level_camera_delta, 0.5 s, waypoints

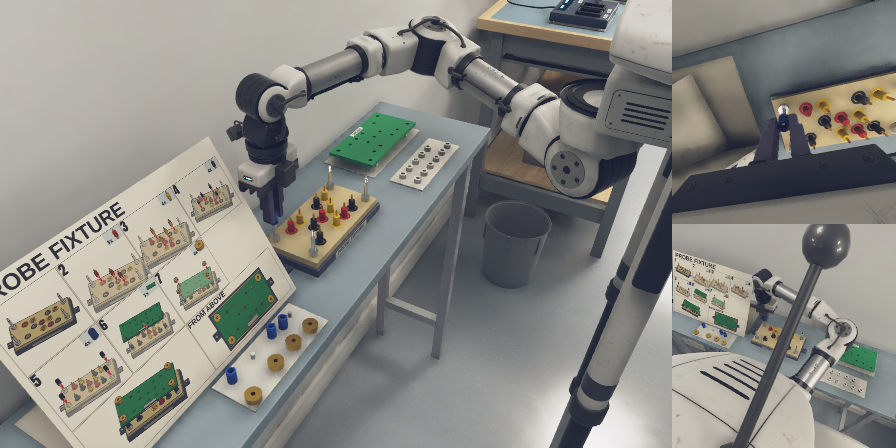R -120 621 832, 0 100 0, 51 0 86, 15. Base. Camera 710, -1 61 79, 100 1 0

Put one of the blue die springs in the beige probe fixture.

R499511499500501500485 B500500500
